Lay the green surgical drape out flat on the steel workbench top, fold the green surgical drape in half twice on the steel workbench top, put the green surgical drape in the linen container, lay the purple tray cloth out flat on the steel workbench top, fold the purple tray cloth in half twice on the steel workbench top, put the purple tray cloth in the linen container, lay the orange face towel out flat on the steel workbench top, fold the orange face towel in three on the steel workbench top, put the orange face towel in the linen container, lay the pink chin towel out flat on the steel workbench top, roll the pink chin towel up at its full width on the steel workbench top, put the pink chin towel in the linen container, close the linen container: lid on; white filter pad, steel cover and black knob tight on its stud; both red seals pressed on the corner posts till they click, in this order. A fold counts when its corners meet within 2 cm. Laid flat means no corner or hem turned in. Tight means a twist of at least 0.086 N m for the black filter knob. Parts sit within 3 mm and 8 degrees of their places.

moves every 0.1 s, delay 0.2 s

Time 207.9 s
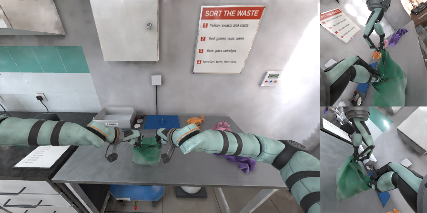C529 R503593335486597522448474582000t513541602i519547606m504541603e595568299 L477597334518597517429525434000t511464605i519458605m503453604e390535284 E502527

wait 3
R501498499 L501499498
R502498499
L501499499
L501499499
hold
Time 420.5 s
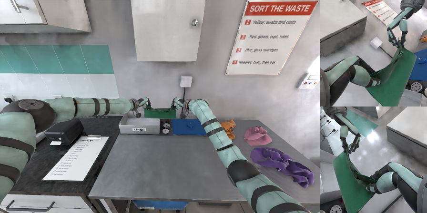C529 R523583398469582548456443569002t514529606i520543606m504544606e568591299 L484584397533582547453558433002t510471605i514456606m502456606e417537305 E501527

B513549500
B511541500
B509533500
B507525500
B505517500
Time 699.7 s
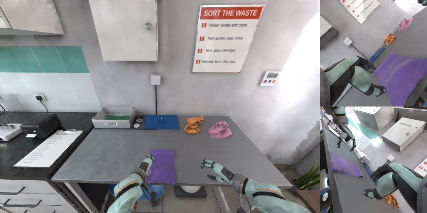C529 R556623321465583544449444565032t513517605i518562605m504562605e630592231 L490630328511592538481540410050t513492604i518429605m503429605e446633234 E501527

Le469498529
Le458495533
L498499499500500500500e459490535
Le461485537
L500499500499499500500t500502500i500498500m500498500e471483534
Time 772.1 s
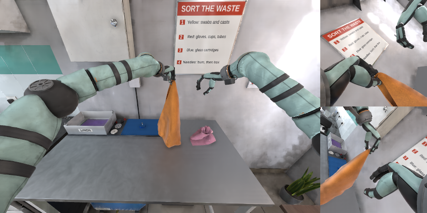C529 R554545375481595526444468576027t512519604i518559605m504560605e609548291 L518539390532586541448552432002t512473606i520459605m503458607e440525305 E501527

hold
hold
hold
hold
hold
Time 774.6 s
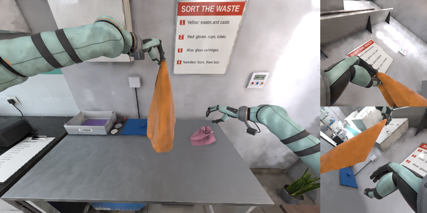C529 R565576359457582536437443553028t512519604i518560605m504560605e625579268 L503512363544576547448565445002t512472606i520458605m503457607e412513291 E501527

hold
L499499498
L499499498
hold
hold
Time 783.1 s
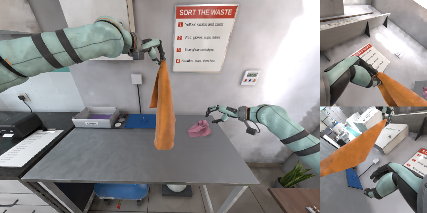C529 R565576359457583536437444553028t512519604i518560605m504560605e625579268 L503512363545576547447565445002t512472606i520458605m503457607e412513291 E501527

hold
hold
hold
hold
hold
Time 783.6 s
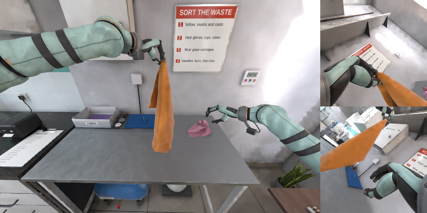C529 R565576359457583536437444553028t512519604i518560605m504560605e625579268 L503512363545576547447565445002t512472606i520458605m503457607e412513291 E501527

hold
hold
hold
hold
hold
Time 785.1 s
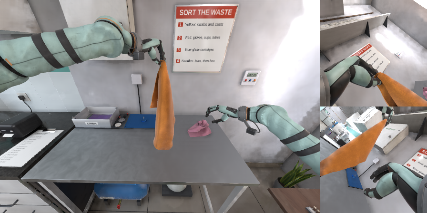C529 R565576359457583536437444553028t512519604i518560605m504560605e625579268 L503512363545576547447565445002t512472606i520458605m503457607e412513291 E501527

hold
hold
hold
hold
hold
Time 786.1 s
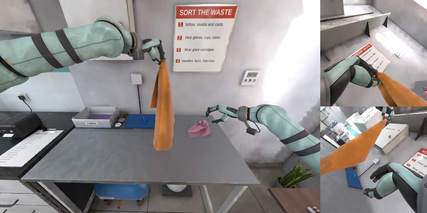C529 R565576359457583536437444553028t512519604i518560605m504560605e625579268 L503512363545576547447565445002t512472606i520458605m503457607e412513291 E501527

hold
hold
hold
hold
hold
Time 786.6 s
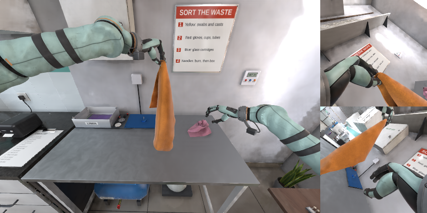C529 R565576359457583536437444553028t512519604i518560605m504560605e625579268 L503512363545576547447565445002t512472606i520458605m503457607e412513291 E501527

hold
hold
hold
hold
hold
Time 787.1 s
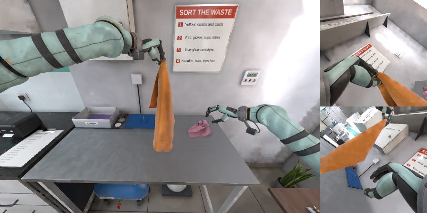C529 R565576359457583536437444553028t512519604i518560605m504560605e625579268 L503512363545576547447565445002t512472606i520458605m503457607e412513291 E501527

hold
hold
hold
hold
hold
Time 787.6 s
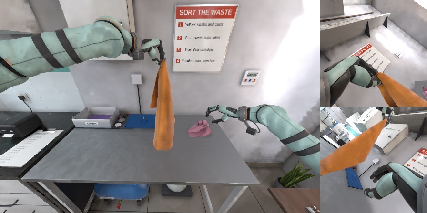C529 R565576359457583536437444553028t512519604i518560605m504560605e625579268 L503512363545576547447565445002t512472606i520458605m503457607e412513291 E501527

hold
hold
hold
hold
hold
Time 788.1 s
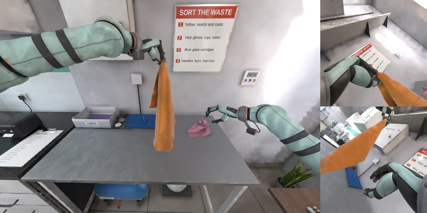C529 R565576359457583536437444553028t512519604i518560605m504560605e625579268 L503512363545576547447565445002t512472606i520458605m503457607e412513291 E501527

hold
hold
hold
hold
hold
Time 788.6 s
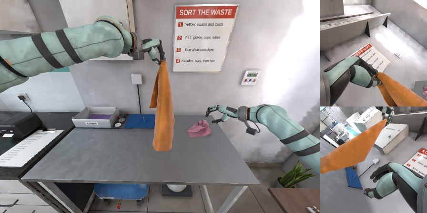C529 R565576359457583536437444553028t512519604i518560605m504560605e625579268 L503512363545576547447565445002t512472606i520458605m503457607e412513291 E501527

hold
hold
hold
hold
hold
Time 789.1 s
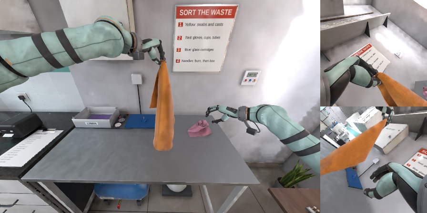C529 R565576359457583536437444553028t512519604i518560605m504560605e625579268 L503512363545576547447565445002t512472606i520458605m503457607e412513291 E501527

hold
hold
hold
hold
hold
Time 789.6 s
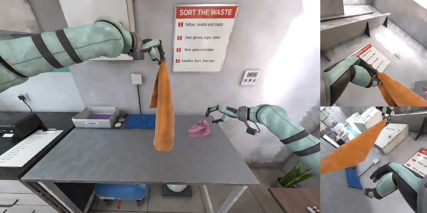C529 R565576359457583536437444553028t512519604i518560605m504560605e625579268 L503512363545576547447565445002t512472606i520458605m503457607e412513291 E501527

hold
hold
hold
hold
hold
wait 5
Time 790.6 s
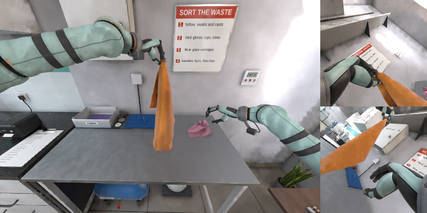C529 R565576359457583536437444553028t512519604i518560605m504560605e625579268 L503512363545576547447565445002t512472606i520458605m503457607e412513291 E501527

hold
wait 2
R499502502500501500500 L499499498499498500500
R498507506500503500500 L498500497498495501500
R498512510500504500500 L498502496496492502500
R498515514500505500500 L499503495494490502500
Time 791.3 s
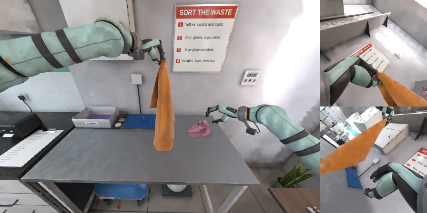C529 R565576359457583536437444554028t512519604i518560605m504560605e624579268 L503512363544577547448564444002t512472606i520458605m503457607e412513291 E501527

R498517516500506500500 L499503495494488502500t503474491
R498517516501507500500 L499502495494487502500
R497518515501507499500 L499502495494488502500i496513494
R497517515500507499500t500501500i500501500 L498503495494488503500
R497517515500507500500t501500500i500499500 L498503495494488503500
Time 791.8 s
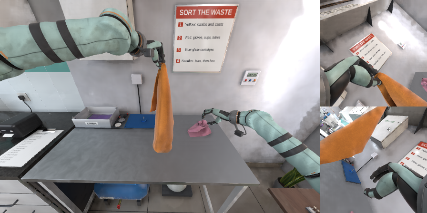C529 R564587369461583541444444560028t512519604i518560605m504560605e619585272 L503514361531583546460555427002t512472606i520458605m503457607e417506289 E501527

R497517514500507500500t501500500 L499503495493488502500
R498516513500507500500t500499500 L499503496493488502500
R499515513501507500500t500501500i500501500 L499502496494488502500
R498515512501506500500t499500500i500500501m500499500 L499503495494487503500t504474490
R498514512500506499500 L499503495494487503500
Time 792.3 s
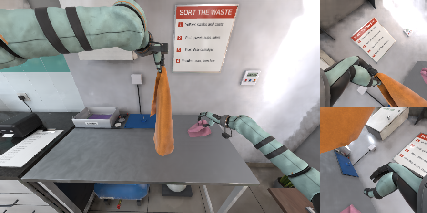C529 R564596377466583545451444567027t513519604i518559605m504560605e615588274 L502517359519589541474545414002t511472606i519458605m503457607e423501287 E501527

R499514511500507499500i500499500 L499502496494488502500
R499514510500507500500 L499503496494488502500
R499514510500507500500 L499503496493488502500i498514494
R498513510501507500500 L499502497493488502500
R498512510501506500500 L499503497494488502500
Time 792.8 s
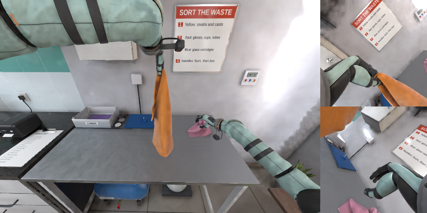C529 R564605384472583548459444572026t512520604i518559605m504559605e610592277 L502520357506594533494533406002t511472606i519458605m503458607e432496286 E501527

R499512509500505499500 L499503496494489500500i500513494
R499511508500505499500 L499503496494489497500
R499511507500505500500 L498503497494489496500
R498512508500504500500 L498503497493489495500
R498512508500504500500 L498503496493489495500
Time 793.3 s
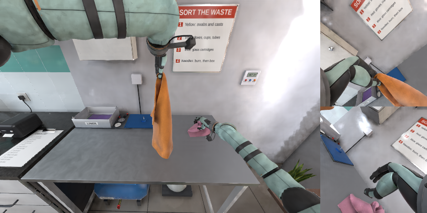C529 R564613390477583551467444576026t512520604i518559605m504559605e603597279 L502522355500598521515521403002t509473606i516459605m503458607e442494285 E501527

R499512508500505499500 L498503496494489495500
R498512508500505499500 L498503496494489495500
R498511507501504500500 L498502497494489495500
R499509506501503500500 L498502497494490495500
R499505503500502500500 L498501497496494497500
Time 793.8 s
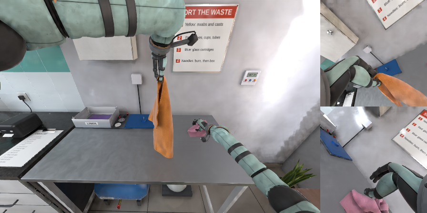C529 R564622395482583553474444579026t512520604i518559605m504559605e595600282 L502525353507599508539505408002t509473606i517459605m503458607e448494285 E501527

R499500500
hold
hold
hold
hold
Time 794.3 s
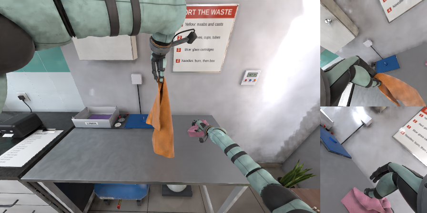C529 R564624397483583554476444579026t512520604i518559605m504559605e594600283 L502526353510599504546499411002t509473606i517460605m503458607e449494285 E501527

R499503502500502499500 L499501498497495497500
R498508505500504499500 L498503498495490495500
R498509506500504500500 L498503498494489495500
R499509506500504500500 L497503497493489495500
R500508505500504500500 L498503496493489495500
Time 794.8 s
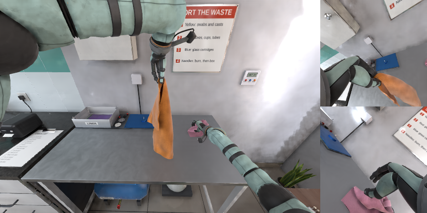C529 R564626398485583554478444580026t512520604i518559605m504559605e591601284 L502527353514599501552494415002t509473606i517460605m503458607e451495286 E501527

R499507504500504500500 L498503496494489495500
R498506503501505500500 L498503497494489494500e505508507
R498506502501505499500 L498503497494489494500e503511510
R498506501500504499500 L497503497493489495500e503511510
R498505501500504500500 L497504497493489495500
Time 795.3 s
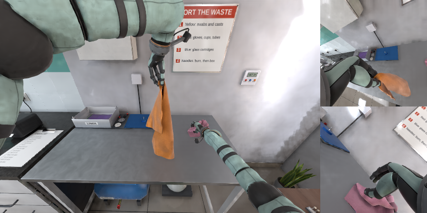C529 R564632402489583555485444581026t512520604i518559605m504559605e584603286 L502529351524597493568478430002t508473606i517460605m503458607e454497287 E501527

R499504500500503500500 L498505497495489494500
R499504498 L498505497497489493500
R499503498 L497504497498490492500
R499503498 L497504497498490492500
R499502498 L497503497498489491500
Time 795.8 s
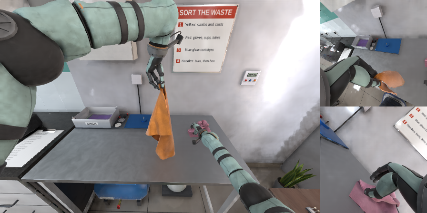C529 R564636402492583556489444582026t512520604i518559605m504559605e580605286 L502532351537592490577463448001t508473606i517460605m503458607e453500290 E501527

R499502499 L498504497498489491500e488504504
R499502499 L498504497498489492500
R499502498 L498505497498489492500
R499502498 L498505497499489491500
R499502498 L498505496499490491500
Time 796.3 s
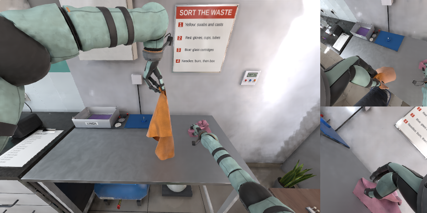C529 R564639403492583556489444582026t512520604i518559605m504559605e579604286 L502535350554584497579448468001t508473606i517460605m503458607e446500290 E501527

R499501498 L497504497498490492500
R499501498 L497504498498489492500
L498505497499489491500
R499499498 L498505497499490492500
R499500498t501500500 L499503498499492494500
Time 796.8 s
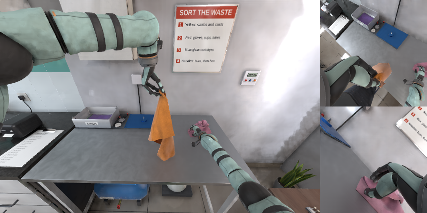C529 R564641403492583556489444582026t512520604i518559605m504559605e579604287 L502538350566575506575436484001t507473606i517460605m503458607e440500290 E501527

L499501498499495496500
L499500498499497498500
L500499499500499499500
Rt501498501
Rt500497501
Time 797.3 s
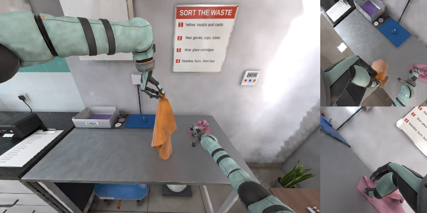C529 R564641403492583556489444582025t513521604i518559605m504559605e579604287 L502540349572568514570428495001t507473606i517460605m503458607e435500290 E501527

hold
hold
Rt500496500
hold
hold
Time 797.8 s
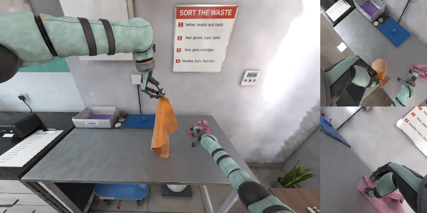C529 R564641403492583556489444582024t513522604i518559605m504559605e579604287 L502540349572568514569428494001t507473606i517460605m503458607e435500290 E501527

Rt500495501
hold
R500499498
R503499498
R506499498t500495501
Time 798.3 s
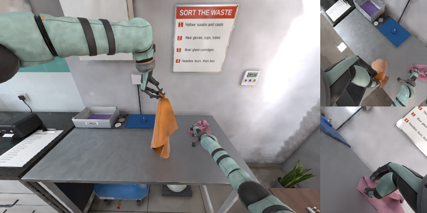C529 R564641403492583556489444582025t513521604i518559605m504559605e579604287 L502540349572568514569428494001t507473606i517460605m503458607e435500290 E501527

R511499498
R515499498
R516499498t499495500
R516499498
R516499497t498494500
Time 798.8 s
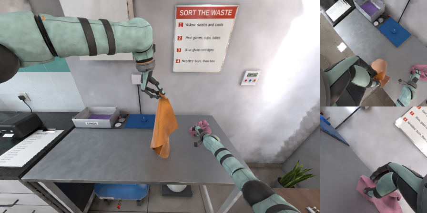C529 R569641403492583556489444582026t514521605i518559605m504559605e583602287 L502540349572568514569428494001t507473606i517460605m503458607e435500290 E501527

R516499497
R516499497
R515498497t498495501
R511498497
R508499498
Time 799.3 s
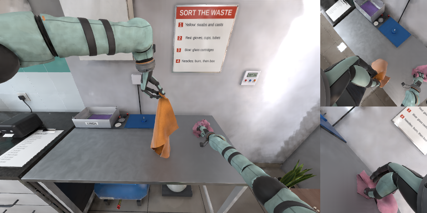C529 R578641402492583556489444582027t513520604i518559605m504559605e591596289 L502540349572568514569428494001t507473606i517460605m503458607e435500290 E501527

R504499498
hold
L499499499
hold
hold
R499496497
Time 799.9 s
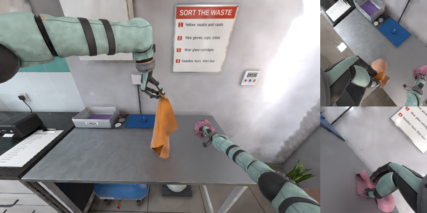C529 R581641402492583556489444582026t513520604i518559605m504559605e593593290 L502540349572568514569428494001t507473606i517460605m503458607e435500290 E501527

R499492496
R498487495
R499482494t500502500
R499479493501496500500t501504499
R498479492501492500500t501503499i500501500m500501500
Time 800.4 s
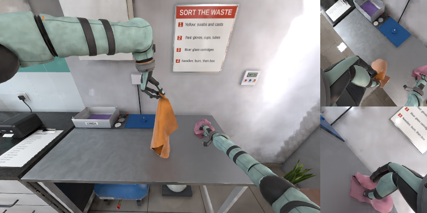C529 R581638401492583555489444582030t512516605i518559605m504559605e593596286 L502540349572568514569428494001t507473606i517460605m503458607e435500289 E501527

R498482489500491500500
R500486486499491500500e524477498
R498485483499489500500i500501500m500501500e518490492
R495480480500487500500e515501486
R493476475501486501500t500499500i500501500m500501500e515505483
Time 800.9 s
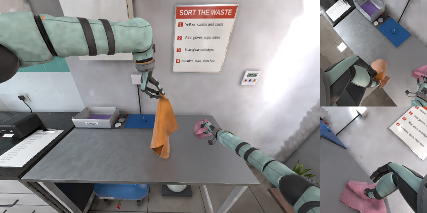C529 R581630397486583554479444580028t513519604i518559605m504559605e605588285 L502540349572568514569428494001t507473606i517460605m503458607e435500290 E501527

R493477471500486501500
R493477469500485500500i500501500m500501500
R493478467500485500500
R492478464500486500500t500499500i500501500m500501500
R490477461500486501500
